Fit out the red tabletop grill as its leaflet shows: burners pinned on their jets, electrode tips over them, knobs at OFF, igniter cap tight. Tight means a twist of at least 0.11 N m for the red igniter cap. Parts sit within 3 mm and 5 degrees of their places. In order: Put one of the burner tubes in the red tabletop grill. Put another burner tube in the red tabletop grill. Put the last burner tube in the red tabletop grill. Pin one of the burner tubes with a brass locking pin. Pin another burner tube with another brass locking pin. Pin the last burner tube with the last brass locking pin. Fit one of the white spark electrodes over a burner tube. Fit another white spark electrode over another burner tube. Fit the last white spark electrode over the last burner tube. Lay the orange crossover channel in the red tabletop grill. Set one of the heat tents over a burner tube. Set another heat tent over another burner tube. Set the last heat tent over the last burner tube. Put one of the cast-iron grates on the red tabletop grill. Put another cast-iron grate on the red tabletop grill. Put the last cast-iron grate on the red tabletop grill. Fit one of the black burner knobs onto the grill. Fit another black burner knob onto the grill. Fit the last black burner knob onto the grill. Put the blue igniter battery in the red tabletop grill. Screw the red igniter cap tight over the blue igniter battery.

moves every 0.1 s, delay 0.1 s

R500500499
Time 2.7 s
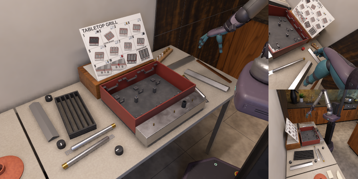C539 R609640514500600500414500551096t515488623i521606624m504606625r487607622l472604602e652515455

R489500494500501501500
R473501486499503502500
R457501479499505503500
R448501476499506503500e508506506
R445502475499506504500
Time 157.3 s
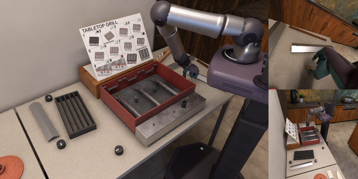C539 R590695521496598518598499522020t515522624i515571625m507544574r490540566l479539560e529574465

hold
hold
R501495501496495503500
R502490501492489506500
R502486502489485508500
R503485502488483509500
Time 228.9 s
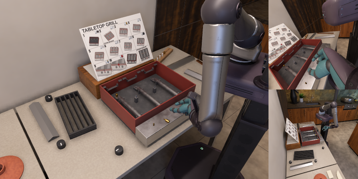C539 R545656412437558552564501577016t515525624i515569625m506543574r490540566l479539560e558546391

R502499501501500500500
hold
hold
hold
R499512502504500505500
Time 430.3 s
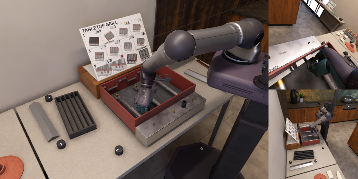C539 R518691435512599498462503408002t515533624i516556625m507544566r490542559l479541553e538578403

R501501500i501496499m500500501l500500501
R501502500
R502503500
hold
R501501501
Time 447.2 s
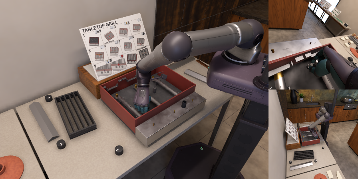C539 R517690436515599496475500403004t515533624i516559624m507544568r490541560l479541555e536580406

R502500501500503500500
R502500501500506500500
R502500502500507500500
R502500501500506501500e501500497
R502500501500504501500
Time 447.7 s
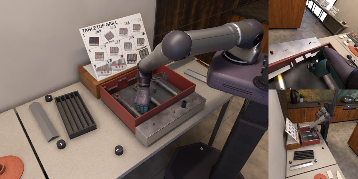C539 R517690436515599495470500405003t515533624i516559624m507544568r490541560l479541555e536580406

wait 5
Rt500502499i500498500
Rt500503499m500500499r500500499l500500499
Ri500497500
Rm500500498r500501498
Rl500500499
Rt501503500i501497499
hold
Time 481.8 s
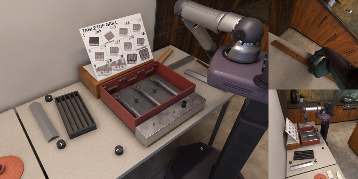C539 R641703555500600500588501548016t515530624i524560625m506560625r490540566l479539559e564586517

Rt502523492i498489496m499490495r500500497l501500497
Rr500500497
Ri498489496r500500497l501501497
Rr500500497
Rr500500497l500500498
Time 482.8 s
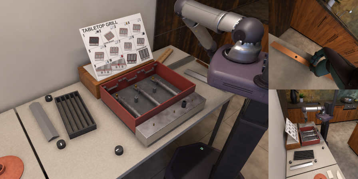C539 R641701555499600500588501548005t515537623i523556624m506557623r490541558l479540553e564584517

R500486499l500501499
R500488499t503518493r499501499l500501499
R500490500
R500493500
hold
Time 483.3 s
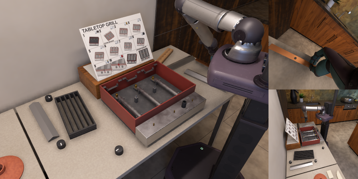C539 R641696555500600500588500548005t514537623i523555624m506557623r490542556l478541551e564579517

R501498499
hold
hold
R501502499
R500505499
R500508499
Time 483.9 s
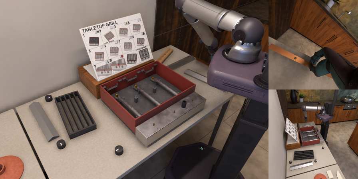C539 R641696555500600500588501548005t514537623i523555624m506557623r490542556l478542551e564579517

R500510500
R501510500
R501509499
R501507499
R500506499
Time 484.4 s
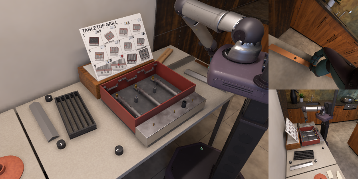C539 R641700555500600499588501548005t514537623i523555624m506557623r490542556l478542551e564582517

hold
R501502499
hold
R501500499
hold
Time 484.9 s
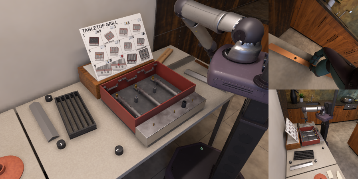C539 R641701555500600500588501548005t514537623i523555624m506557623r490542556l478542551e564584517

hold
Rt503515494i499495498m500495498r500501500
Rt502503498i500504500m500503500r500500502l500500502
Rt501489501i501513501m500512501r500499505l501497505
Rt500484501i500515501m500514501r500498509l501498505
Ri500513501m500512501l500499503
Rt500491501m500506501l500500502
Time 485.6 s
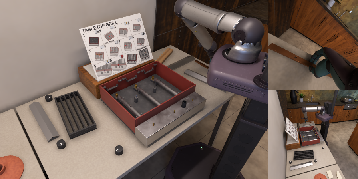C539 R641701555500600500588501548022t515530623i524566625m506567624r490541561l479539555e564584517

Rr500500502l500500502
hold
Rl500500502
hold
hold
Rl501500501
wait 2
R500501498501497498500t500503500i500499500m500499500
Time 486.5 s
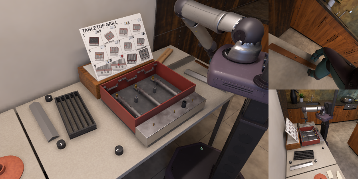C539 R641701555500600500588501548037t515521624i523572625m506573625r490540566l479539560e564584517

R500502498502494497500t500509499i500496500m500496499r500500498l500500498
R499502498503492496500t500504500i500498500m500498500r500500499l500499500
R498501499503491496500t501511498i500494499m500494499r500500498l500500498
R499501499t500502500i500498500m500499500r500500501l500500501
R500502499t500497500i500500501e488522486
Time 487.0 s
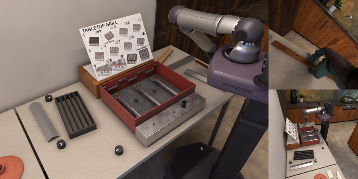C539 R641702555504600502583495556022t516531623i523567625m506568625r490540565l479539558e555595510

R501503499i500502501e493515491
R501503499e495512493
R501502499e498507496
R501502499e499504498
Re500502499
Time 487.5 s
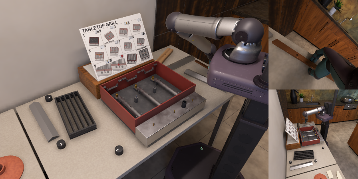C539 R641703555505600503582495557030t516525624i524569626m506569625r490540566l479539559e554600507

Rt499500501
hold
Rt499499501
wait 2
R501501499500499500500
R501501499500499501500
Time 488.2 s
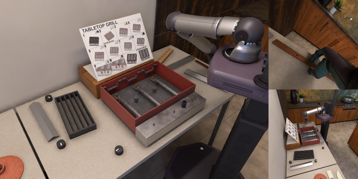C539 R641703555504600503582495557029t515525625i524569626m506569625r490540566l479539559e554599507

R501501499499499501500
R501501499499500501500
R501500499t499498500
hold
hold
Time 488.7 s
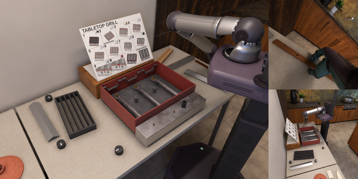C539 R641703555503600502582496557030t515525625i524569626m506569625r490540566l479539559e554599508

hold
Rt500505500i500494500m500496501
hold
Rt500506500i500493500m500496501
Rt500506500i500493500m500494500
Rt500505500i500498500m500494500
Rt500505499i500500499m500494499
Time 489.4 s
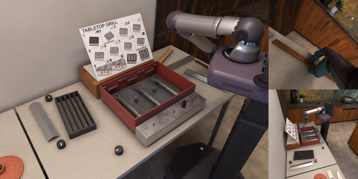C539 R641703555503600502582496557019t515529625i524562626m506564626r490540566l479539559e555599508

Rt500501499m500494499
Rt500505499i500494499m500497499
Rt501509498i499492499m500496498r500500498l500500498
Rt501513497i499492499m500496498r500500497l501500497
hold
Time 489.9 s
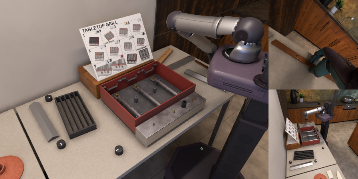C539 R641703555503600502582496557015t515530625i524560626m506560626r490540566l479539559e555599508

Rm500495498r500500497l501501497
Rr500500497
Ri499493498l500500498
Rr500500497l500500498
hold
Rr500501497l500501498
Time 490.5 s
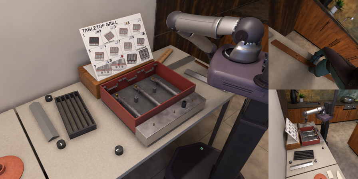C539 R641703555503600502582496557014t515531625i524559626m507560626r490540560l479540554e554599508

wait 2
Rr500501498l500501498
hold
R500498499
R500496499r500502499
R501494500
R501492500
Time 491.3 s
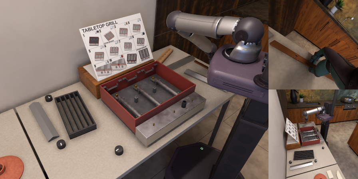C539 R641703555503600502582496557014t515531625i524559626m507560626r490542556l478542551e554598508

R502493500
R501494499
hold
R500497499
Re501495502
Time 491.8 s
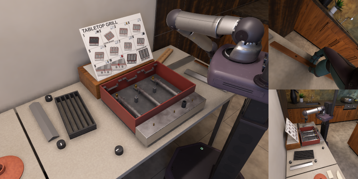C539 R641701555503600502582496557014t515531625i524559626m507560626r490543556l478542551e554596508

hold
hold
Rt502512497m499496498
hold
hold
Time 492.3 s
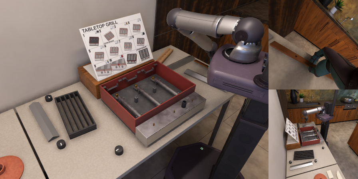C539 R641700555503600502582496557014t515531625i524559626m506560626r490543556l478542551e555595509

hold
hold
hold
hold
Rt503512497i498492497
hold
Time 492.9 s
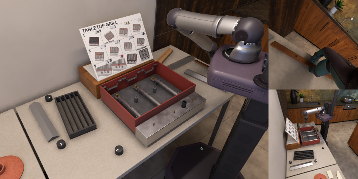C539 R641700555503600502582496557014t515531625i524559626m506560626r490543556l478542551e555595509

hold
hold
hold
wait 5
Rt501512497m500497499
hold
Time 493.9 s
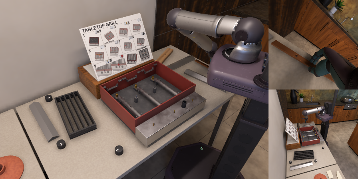C539 R641700555503600502582496557014t516531625i524559626m506560625r490543556l478542551e555595509

hold
hold
hold
hold
hold
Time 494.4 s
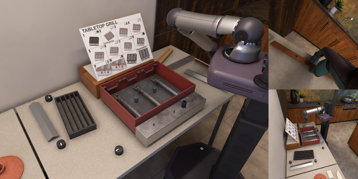C539 R641700555503600502582496557014t515531625i523559626m506560626r490543556l478542551e555595509

hold
hold
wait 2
R501491499
R500483499
R500476499
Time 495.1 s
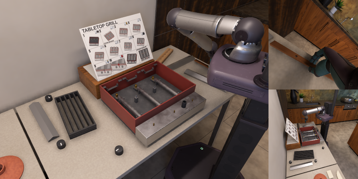C539 R641698555503600502582496557014t515531625i523559626m506560626r490543556l478542551e554594509

R500474499
R501474499
R500474499
R494472496500497501500
R487470493500495501500
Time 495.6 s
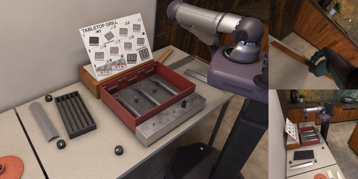C539 R641689555503600502582496557014t515531625i523559626m506560626r490543556l478542551e554586509

R482469490500492500500e484478481
R479469489500491500500e483478478
R479469488500491500500e482478476
R478469488499491501500e483478475
R479469487499491501500e484477474
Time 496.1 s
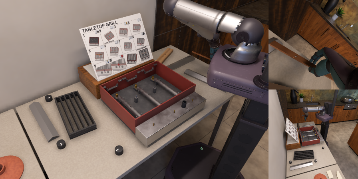C539 R633677551502600502575497566014t515531625i523559626m506560626r490543556l478542551e548577502

R478472487499491501500e485478473
R474479484500489500500e481487468
R469486481500488500500e477497462
R464492479500486500500e476504458
R462494478500486500500
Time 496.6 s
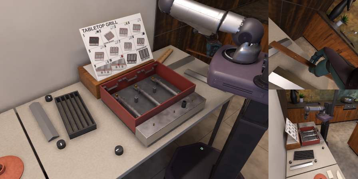C539 R621668545502600502563497577014t515531625i523559626m506560626r490543556l478542551e538571487

R462495479500485501500
R463495479500485501500
R463495480500485501500
R462495480499485500500
R462495479499485500500
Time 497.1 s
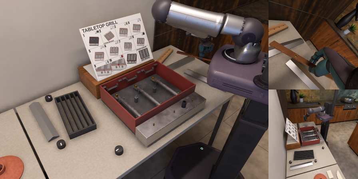C539 R605666537501600502546498589014t515531625i523559626m506560626r490543556l478542551e530573468

R462495479499485500500
R462495479500485501500e494494453
R462495479500486501500e497493454
R463495479500486501500t503511497e499492454
R463495479500485500500e502492455
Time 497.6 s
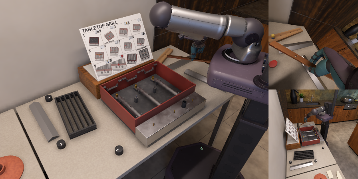C539 R591664529501600502529498596014t515531625i523559626m506560626r490543556l478542551e528571452

R464495479500485500500
R463494479499485500500
R464496477499486500500
R466498478500487500500
R477500483500491500500
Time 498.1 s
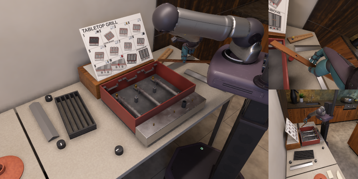C539 R576663520501600502509498600014t515531625i523559626m506560626r490543556l478542551e529567434

hold
R497500497
R500499500
hold
hold
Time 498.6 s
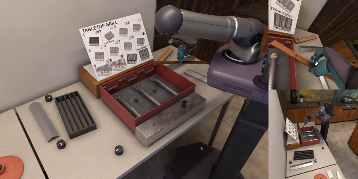C539 R571663517501600502503498600014t515531625i523559626m506560626r490543556l478542551e531567426

R490500492500496501500
R479500485500492500500
R470501477500489500500
R467501474500488500500e515492463
R468500474500487500500e516491464
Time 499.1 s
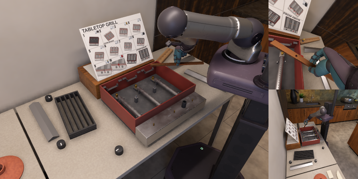C539 R564663512500600502494498600014t515531625i523559626m506560626r490543556l478542551e533566420

R468499475500487500500e517490467
R467498476500487500500e517490470
R466499476500487500500e517490472
R466500476500487500500e517491474
R467500475500487500500e517492476
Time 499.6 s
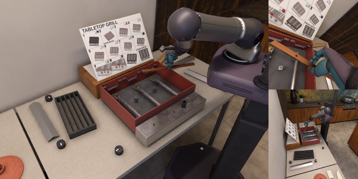C539 R549663501500600502475498597014t515531625i523559626m506560626r490543556l478542551e540561405

R467500475500488500500e517492478
R468500474500488500500e516492479
R467501474500487500500e516493481
R468500473500487500500e516492482
R467500473500487500500t501511497e515492485
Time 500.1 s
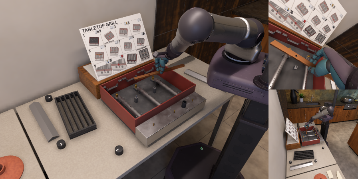C539 R536663492501600502460498592014t515531625i523559626m506560626r490543556l478542551e546559398

R467500475500488500500e512493488
R473505480500490500500e507501490
R479511485500493500500e503509491
R485515488500495501500e500516492
R487517490500496501500
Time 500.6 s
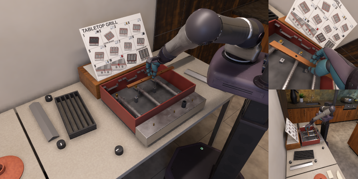C539 R524666483501600503447498585014t515531625i523559626m506560626r490543556l478542551e550559392

R487517489500496501500
R488517490500497500500
R489514491500497500500
R492510493
R495507496
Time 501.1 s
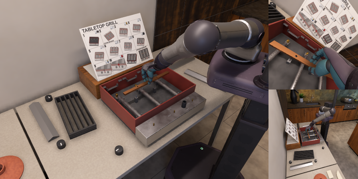C539 R519672479500600503443498582014t515531625i523559626m506560626r490543556l478542551e549565390

R498504498
hold
R500500500
hold
hold
hold
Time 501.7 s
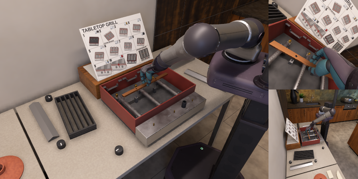C539 R518674479500600503443498582014t515531625i523559626m506560626r490543556l478542551e549567390

hold
hold
R502499501
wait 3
R501504501
R501509501e500517495
R502513501e501524493
R502514501e502527492
R502515501e501525495
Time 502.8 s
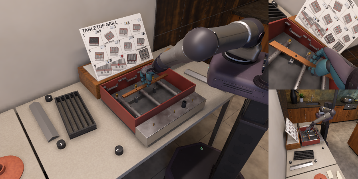C539 R518676479500600503443498582014t515531625i523559626m506560626r490543556l478542551e549571389

R502515502e500523497
R501513502499500501500e499518498
R501510501e499514500
R501506501e499507500
R502504501e500506500
